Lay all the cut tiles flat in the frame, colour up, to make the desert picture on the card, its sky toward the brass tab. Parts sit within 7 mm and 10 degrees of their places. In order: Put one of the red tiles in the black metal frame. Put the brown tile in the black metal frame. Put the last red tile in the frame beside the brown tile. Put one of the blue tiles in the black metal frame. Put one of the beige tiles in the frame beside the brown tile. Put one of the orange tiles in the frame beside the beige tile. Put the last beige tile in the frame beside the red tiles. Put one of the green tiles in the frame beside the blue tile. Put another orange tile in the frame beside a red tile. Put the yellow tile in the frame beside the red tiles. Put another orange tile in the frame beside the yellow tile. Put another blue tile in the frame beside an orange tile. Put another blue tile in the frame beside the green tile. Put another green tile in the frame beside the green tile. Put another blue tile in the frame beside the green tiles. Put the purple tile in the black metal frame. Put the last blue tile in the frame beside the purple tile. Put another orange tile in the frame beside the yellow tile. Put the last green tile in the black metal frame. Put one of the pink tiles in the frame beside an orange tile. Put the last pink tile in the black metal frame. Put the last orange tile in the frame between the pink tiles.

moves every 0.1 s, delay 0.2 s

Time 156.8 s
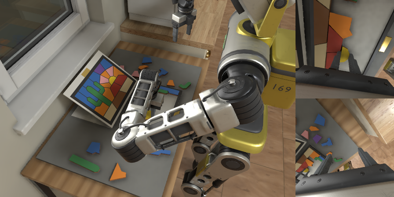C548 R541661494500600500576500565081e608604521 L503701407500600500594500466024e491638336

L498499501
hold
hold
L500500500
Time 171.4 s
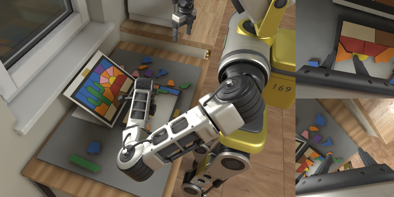C548 R541661494500600500576500565081e608604521 L498700396500600500533500594056e495641324

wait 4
L500494500
L499487498
L491484491500499500500
L481485483500498500500
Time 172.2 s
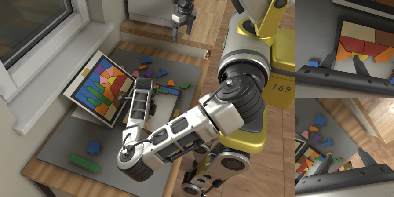C548 R541661494500600500576500565081e608604521 L498700396500600500534500594056e495641324

L473488477500497500500
L468492474500496500505
L465497472500495500500
L463499473500495500500
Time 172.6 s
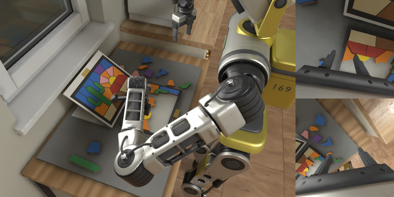C548 R541661494500600500576500565081e608604521 L491693389500600500531500595056e494636317

L462500475500495500500
L460500478500495500508
L459502480500495500500
L458505484500495500500
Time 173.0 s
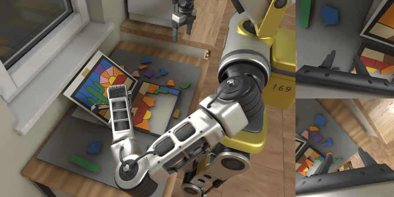C548 R541661494500600500576500565081e608604521 L476692378500600501524499597056e496631309

L460508487499495501500
L463510491499496501500
L473511495
L483511498
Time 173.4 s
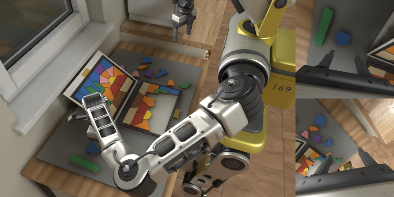C548 R541661494500600500576500565081e608604521 L458694370500600500517500599064e495629309

L492510499
L497508500
L500504500
hold
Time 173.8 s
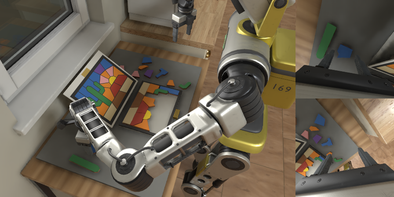C548 R541661494500600500576500565081e608604521 L449699369500600500515500599064e494631313

hold
hold
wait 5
L500502499
L500505499501499500500
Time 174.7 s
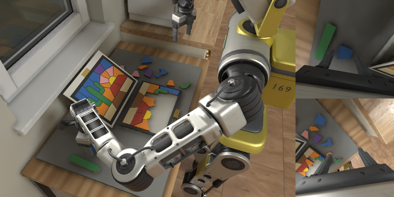C548 R541661494500600500576500565081e608604521 L449700369500600500515500599064e494631313

L501506499
L501506500
L500506500
L500506501
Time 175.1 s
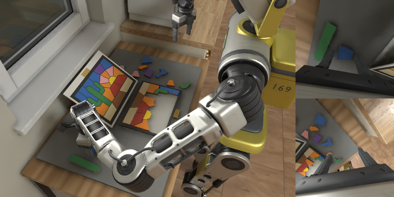C548 R541661494500600500576500565081e608604521 L450701368500600501514499599064e494632313

L500505501
L500503500
L500502500
hold
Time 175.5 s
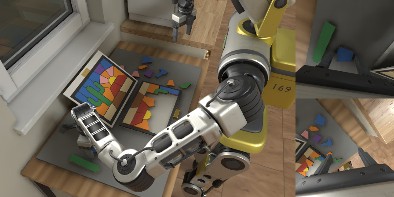C548 R541661494500600500576500565081e608604521 L450704369500600500514500599064e494633314

L500500500
L500500500500500500497
hold
L500500500500500500497
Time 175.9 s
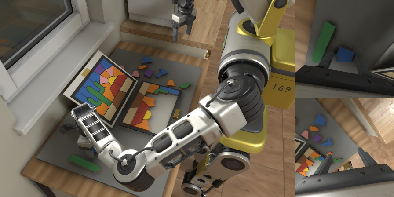C548 R541661494500600500576500565081e608604521 L450704368500600501514500599064e494633314

hold
L500499500500500500497
hold
L500500500500500500497
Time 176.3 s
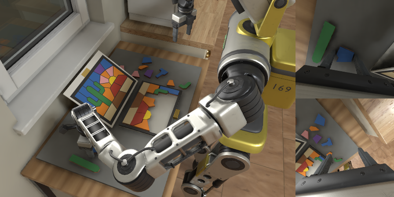C548 R541661494500600500576500565081e608604521 L450704368500600501514500599055e494633314

hold
L500500500500500500497
hold
L500500500500500500497
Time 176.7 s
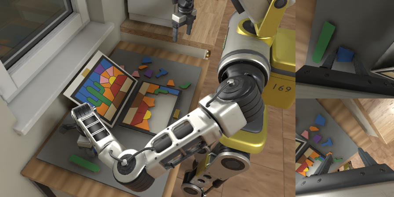C548 R541661494500600500576500565081e608604521 L450704368500600500514500599049e494633314

hold
L500500500500500500497
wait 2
L499493500499500499500
L500486500
L507482502500502500500
L514483504500504500500
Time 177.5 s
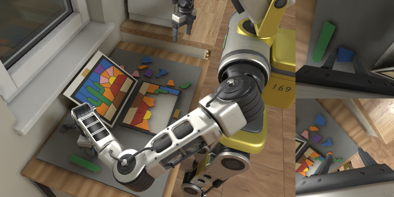C548 R541661494500600500576500565081e608604521 L450703368500600500514500599049e494633314

L516487506500510500500
L517492507500515500500
L518495507500518499500
L518496507500519499500
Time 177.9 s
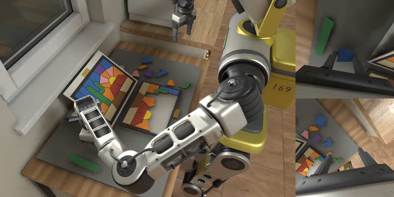C548 R541661494500600500576500565081e608604521 L454696370500600500522500598049e494630311

L517497507500519500500
L517499507500519500500
L516499507500519500500e498496500
L516499507500519499500
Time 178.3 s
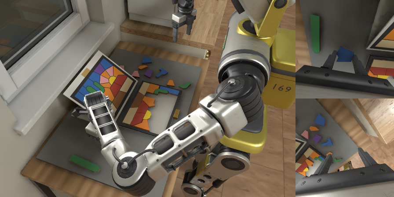C548 R541661494500600500576500565081e608604521 L461695373501600500544500590049e495630310

L515498507500519499500
L515499507500519500500
L514499508500519500500
L514499508500519500500
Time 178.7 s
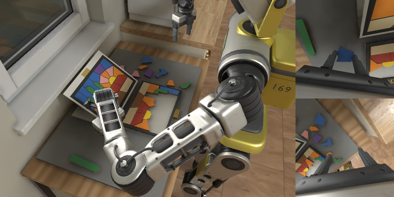C548 R541662494500600500576500565081e608604521 L469694376501600499570500571049e494629310

L514499508501519500500
L513499508501519499500
L513499507500519499500
L514499507500519500500
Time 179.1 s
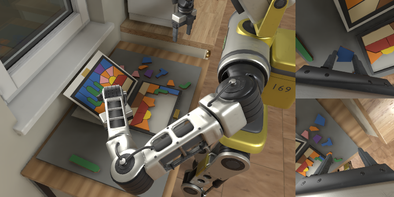C548 R541661494500600500576500565081e608604521 L475694380500600500588500548049e494629311

L513499508500519500500
L513499508500519500500
L512500508500519500500
L512500508500519500500
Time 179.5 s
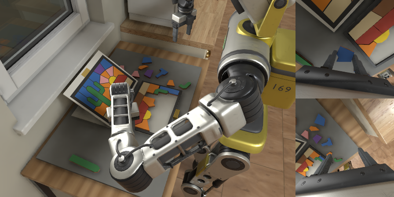C548 R541661494500600500576500565081e608604521 L480693383501600500598499521049e493629313

L512500508500519500500
L512500507500519500500
L513500507500519500500
L513499508500519500500
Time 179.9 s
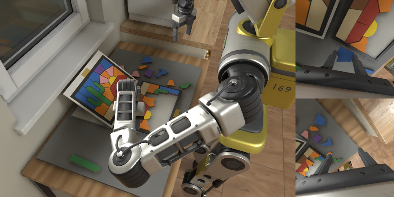C548 R541661494500600500576500565081e608604521 L485693386500600500600500493049e492629316

L513500508500519499500
L512500507500520499500
L512500507501519500500
L512500508501519500500
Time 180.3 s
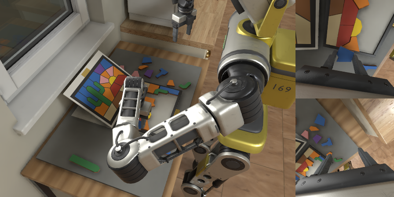C548 R541661494500600500576500565081e608604521 L491693390501600499593499464049e491629319

L512500509500519500500
L512500509500519500500
L513501508500519500500
L512500508500519500500
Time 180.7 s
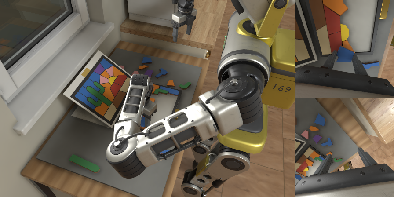C548 R541661494500600500576500565081e608604521 L496693393500600500579500439049e489630322

L512499509500519500500
L513499510500519500500
L514500510500519500500
L514500510500519499500
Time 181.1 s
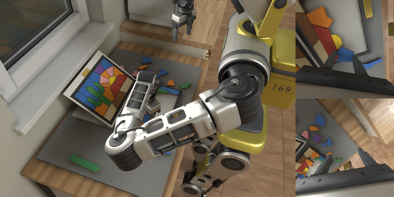C548 R541661494500600500576500565081e608604521 L501694397500600500559500419049e488630327

L514501510500519499500
L514502510500519500500
L515502510501519500500
L515502511501519500500
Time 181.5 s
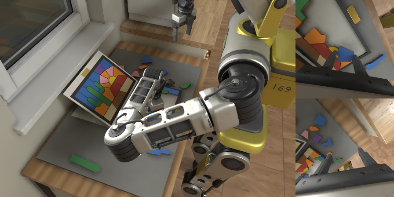C548 R541661494500600500576500565081e608604521 L507694401501600499533499406049e487630333

L515502512500519500500
L515502512500517500500
L513502511500514500500
L512503509500510500500
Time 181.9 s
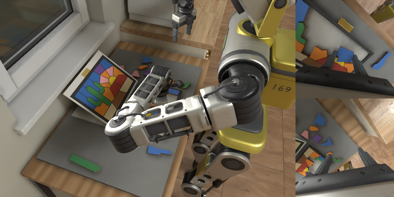C548 R541661494500600500576500565081e608604521 L514695406501600500505500400049e487631340

L512504509500505500500
L512506510
L509506508
L505505504
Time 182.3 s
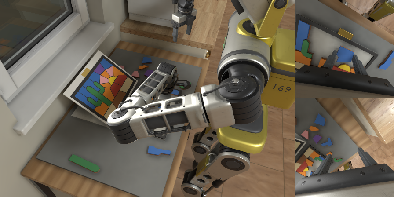C548 R541661494500600500576500565081e608604521 L519696411500600500489500401049e487632347

L502503501
hold
hold
hold
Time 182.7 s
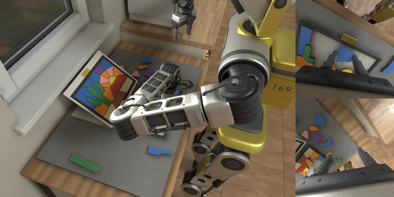C548 R541661494500600500576500565081e608604521 L522698413500600500490500401049e488634350

hold
L500500500500501500500
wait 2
L500501500
L499503500
L499505499
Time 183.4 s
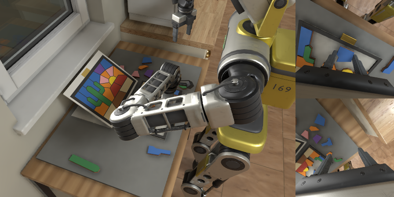C548 R541661494500600500576500565081e608604521 L522698413501600500489500401049e488634350

L499505499
L500505500
L500505500
L501504500
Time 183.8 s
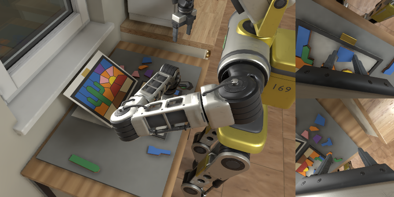C548 R541661494500600500576500565081e608604521 L521700413500600500489500401049e488635349

hold
L500501500
L500501500
L501501499
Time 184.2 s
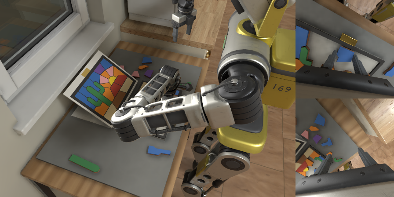C548 R541661494500600500576500565081e608604521 L522702413501600500489500401049e489635349

L502500499
hold
L502500500
hold
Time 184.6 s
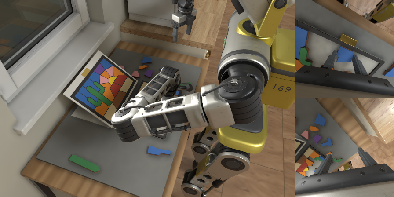C548 R541661494500600500576500565081e608604521 L522702412501600500489500401049e489635349

hold
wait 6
L500500501
hold
L500500500500500500507
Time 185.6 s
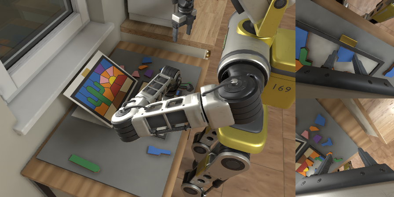C548 R541662494500600500576500565081e608604521 L522702412500600500489500401049e489636350

hold
hold
hold
hold
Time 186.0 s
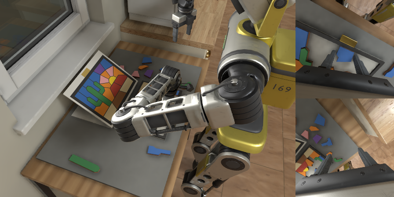C548 R541661494500600500576500565081e608604521 L522702413500600500489500401056e489636350

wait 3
L500494500
L499488498
L496485488
L494486476501501500500
L491491464
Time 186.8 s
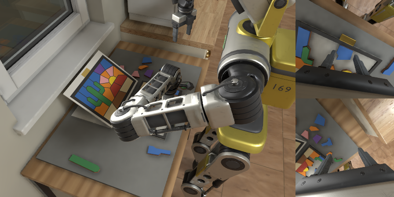C548 R541662494500600500576500565081e608604521 L522699412500600500489500401056e488634349

L490496457500502500497
L490499456499502500500
L491501456499502500497
L490503456500502500500
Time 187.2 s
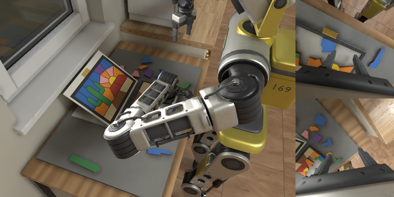C548 R541661494500600500576500565081e608604521 L518695396500600501487501401053e487630334

L490504457500502500497
L491505459500502500500
L493506462499502500497
L494506470
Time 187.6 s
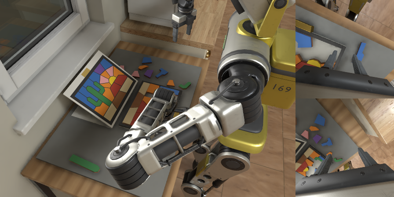C548 R541661494500600500576500565081e608604521 L514697377500600501484501401047e491624313

L496506479500500500496
L497506488e506495490
L499505494
L499503498
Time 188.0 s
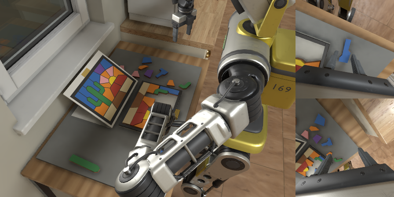C548 R541661494500600500576500565081e608604521 L512699366500600501482501402040e498620299

hold
hold
hold
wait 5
L500502500
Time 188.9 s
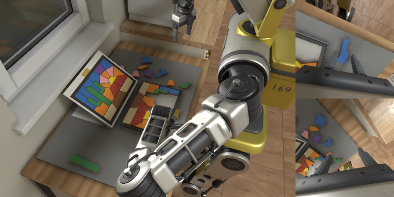C548 R541661494500600500576500565081e608604521 L512700365500600501483501402040e499620298

L500504500
L500505500499500500500
L500505500
L501505500
L501505500
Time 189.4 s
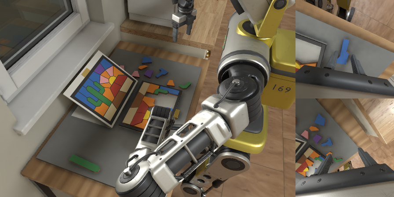C548 R541661494500600500576500565081e608604521 L512702365500600500483500402040e499621299

L501504500
L500503500
hold
L500501500
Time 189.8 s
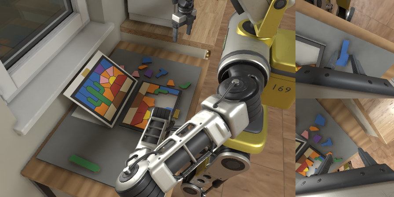C548 R541661494500600500576500565081e608604521 L512704365500600500483500402040e498622299

hold
hold
L500500500500500500497
hold
L500500500500500500497
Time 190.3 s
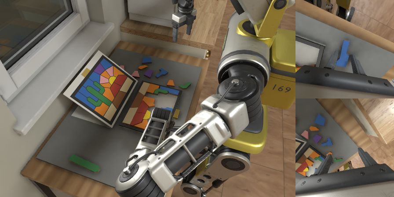C548 R541661494500600500576500565081e608604521 L512704365500600500483500402040e498622300

hold
L500500500500500500497
hold
L500500500500500500497
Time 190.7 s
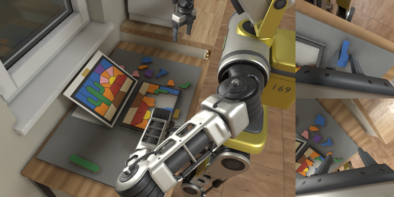C548 R541661494500600500576500565081e608604521 L512704365500600500483500402034e498622300

hold
L500500500500500500497
hold
L499500500500500500497
